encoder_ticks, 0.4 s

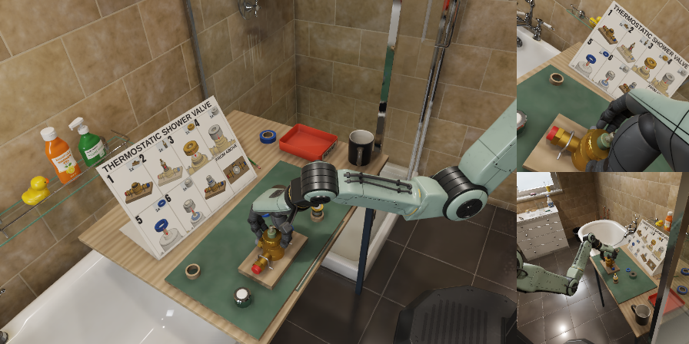R joints -35 26 90 -28 -91 45, 640 291 919, 0 1 -100, 96 -29 -1, 52, tips 19 20 149, 31 91 150, 8 92 150, -14 48 80. Torso joints 669. Camera 342 872 1691, 36 -67 -65, -91 -41 -9
1650,2339,3076,1733,1016,2564,52,19,20,149,31,91,150,8,92,150,-14,48,80,669

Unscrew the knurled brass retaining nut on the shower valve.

1607,2452,2880,1609,846,2955,52,20,20,149,31,91,150,8,92,150,-14,48,80,669
